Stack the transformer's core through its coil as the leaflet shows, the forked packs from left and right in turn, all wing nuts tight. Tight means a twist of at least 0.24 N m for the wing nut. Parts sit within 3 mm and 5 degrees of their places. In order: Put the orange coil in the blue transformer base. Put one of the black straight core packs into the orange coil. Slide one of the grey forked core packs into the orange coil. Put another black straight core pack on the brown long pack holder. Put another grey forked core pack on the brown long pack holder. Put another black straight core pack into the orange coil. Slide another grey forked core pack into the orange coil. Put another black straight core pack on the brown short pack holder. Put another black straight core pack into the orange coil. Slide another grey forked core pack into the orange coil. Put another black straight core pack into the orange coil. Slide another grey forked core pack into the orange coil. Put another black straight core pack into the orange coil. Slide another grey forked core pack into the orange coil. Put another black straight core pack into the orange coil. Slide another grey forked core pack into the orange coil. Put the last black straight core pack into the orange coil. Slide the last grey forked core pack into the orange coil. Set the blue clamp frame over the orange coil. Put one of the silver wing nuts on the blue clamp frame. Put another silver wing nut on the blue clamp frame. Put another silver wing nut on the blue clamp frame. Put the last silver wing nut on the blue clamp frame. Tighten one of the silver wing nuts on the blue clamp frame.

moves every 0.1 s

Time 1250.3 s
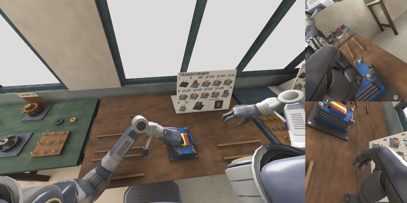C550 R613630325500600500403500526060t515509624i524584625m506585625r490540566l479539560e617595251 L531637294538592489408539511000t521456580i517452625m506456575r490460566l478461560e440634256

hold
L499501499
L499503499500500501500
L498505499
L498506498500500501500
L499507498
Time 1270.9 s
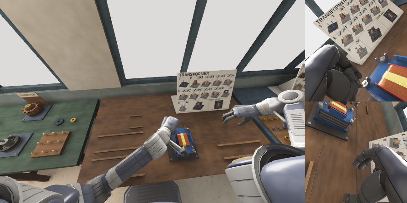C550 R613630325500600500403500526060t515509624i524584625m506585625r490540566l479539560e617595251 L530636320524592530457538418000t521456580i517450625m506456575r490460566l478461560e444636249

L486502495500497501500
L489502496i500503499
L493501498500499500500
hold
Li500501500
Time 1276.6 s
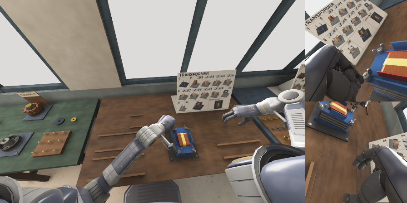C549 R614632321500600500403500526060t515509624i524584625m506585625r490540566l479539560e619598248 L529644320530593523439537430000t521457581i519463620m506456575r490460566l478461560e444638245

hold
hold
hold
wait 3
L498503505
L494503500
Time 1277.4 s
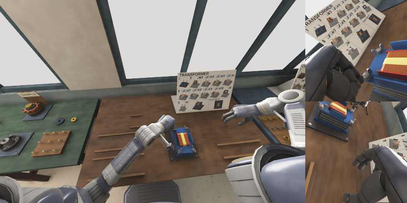C549 R614632321500600500403500526060t515509624i524584625m506585625r490540566l479539560e619598248 L529644320530593523438537431000t521457581i519460622m506456575r490460566l478461560e444638244

L492503497i494462506
L491502495i494463505
L493499498
L496494502i495471501
L498489505
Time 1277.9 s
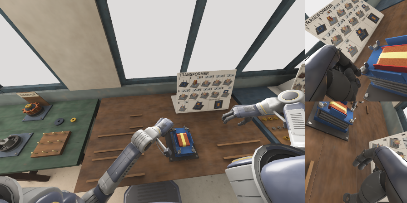C549 R613630325500600500403500526060t515509624i524584625m506585625r490540566l479539560e617595252 L525641319530593523438537430000t521456580i516442627m506456575r490460566l478461560e443636240

L500486504i496476501
L503486500502503499500i496478501
L508489495502507499500i496479501
L512497487500512500500i501508499
L515500482500516500500i503519498
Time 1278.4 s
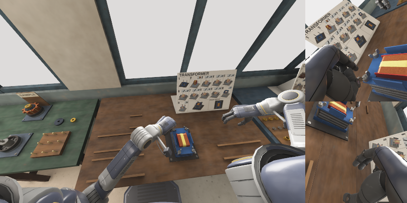C550 R613630325500600499403500526060t515509624i524584625m506585625r490540566l479539560e617595251 L528636317532592521432538437000t521456580i514429629m506456575r490460566l478461560e442636244

L515501480500517500500i503518497
L515501481500517500500i501510498
L516501481500517500500i501507498
L517502481500517500500
L518502481500517499500i501504499e498497522
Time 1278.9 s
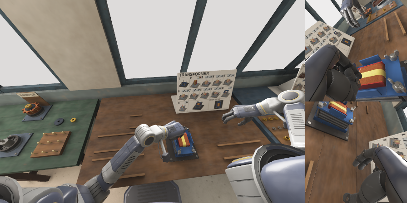C550 R613630325500600500403500526060t515509624i524584625m506585625r490540566l479539560e617595251 L537637306537593510415537463000t521456580i517450625m506456575r490460566l478461560e442636251

L517502482500517499500
L516501482500517500500
L516501481500516500500
L513501484500513500500
L509501489500510499500
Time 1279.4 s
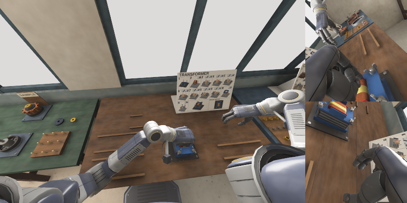C550 R613630325500600500403500526060t515509624i524584625m506585625r490540566l479539560e617595251 L547637297538593498408537489000t521456580i517452625m506456575r490460566l478461560e442633262

hold
L500500498
L499500499500500500500
hold
hold
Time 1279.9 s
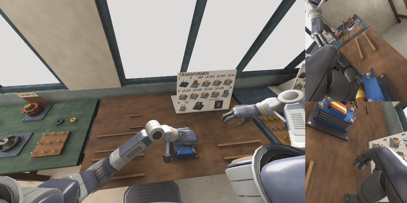C550 R613630325500600500403500526060t515509624i524584625m506585625r490540566l479539560e617595251 L548637295538592496408538494000t521456580i517452625m506456575r490460566l478461560e443632264

L500503499500501500500
L501505499499502500500
L501506498
L500506499
L500506499
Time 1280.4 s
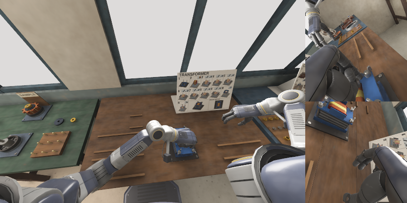C550 R613630325500600500403500526060t515509624i524584625m506585625r490540566l479539560e617595251 L548639295538592495408538495000t521456580i517452625m506456575r490460566l478461560e443632264

L500506499
L500507499
L500505499
L501502499
L502501500
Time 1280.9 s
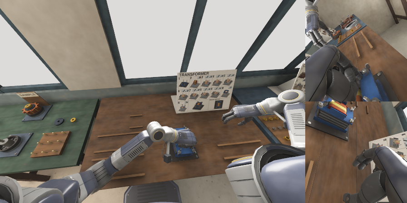C550 R613630325500600500403500526060t515509624i524584625m506585625r490540566l479539560e617595251 L549641295538592495408538495000t521456580i517452625m506456575r490460566l478461560e443633263

hold
L501500500
L502500500
L503501500i499498501
L503501500i499496501
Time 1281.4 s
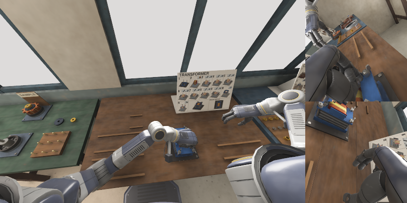C550 R613630325500600500403500526060t515509624i524584625m506585625r490540566l479539560e617595251 L550641296538592495408538495000t521456580i518456623m506456575r490460566l478461560e444632265

L503501500
L503501501i499496502
L503501501
L503501501i498493502
L503502501501501500500i498491504
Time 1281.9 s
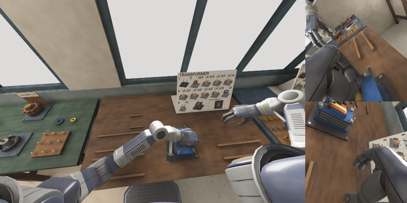C550 R613630325500600500403500526060t515509624i524584625m506585625r490540566l479539560e618595251 L552641296538592495408538495000t521456580i519461621m506456575r490460566l478461560e444632267

L503502501501502500500i497487505
L503502501500503500500i497485506
L504502501500503500500i497484506
L505502501500503500500i496483506
L506502502500503500500i496482507
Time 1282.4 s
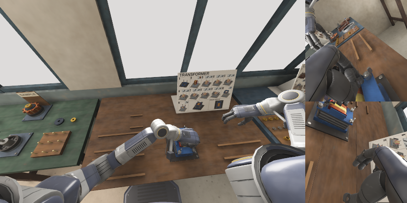C550 R613630325500600500403500526060t515509624i524584625m506585625r490540566l479539560e618595252 L553641296538592493407538500000t521456580i519463619m506456575r490460566l478461560e446630270

L506502502500502500500i496479508
L506502501501502500500i495478508
L506502501501503500500i495476508
L507502502500503500500i495474508
L508502502500503500500i495473508
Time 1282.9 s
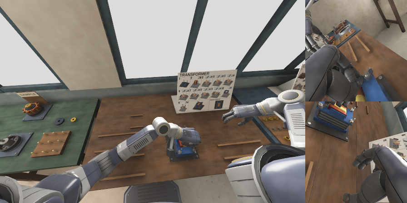C549 R613630325500600500403501526060t515509624i524584625m506585625r490540566l479539560e618595252 L554641296537593491407537506000t521457580i519464619m506456575r490460566l478461560e447629273

L508502501500502500500i494470509
L507502501501501500500i494468510
L507502501i493466511
L507502501500500500500i493465511
hold
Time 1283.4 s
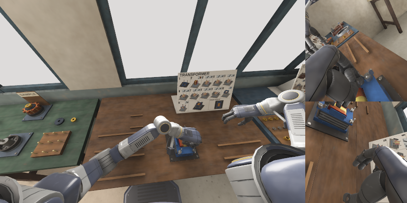C549 R614627324501600500403501526060t515509624i524584625m506585625r490540566l479539560e619592251 L556638296536593490407537508000t521456580i520465618m506456575r490460566l478461560e449625274

hold
L507502501
Li494466509
Li493465509
Li494466509
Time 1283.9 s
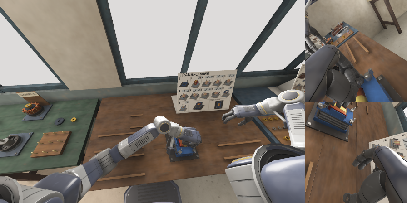C549 R614627324501600500403501526060t515509624i524584625m506585625r490540566l479539560e620592251 L556638296536593489407537508000t521457581i519463620m506456575r490460566l478461560e449625274

Li494464508
Li493463508
L508502501501502499500i493462508
L509502501501505499500i493461508
L510502500500507500500i493460508
L511502500500507500500
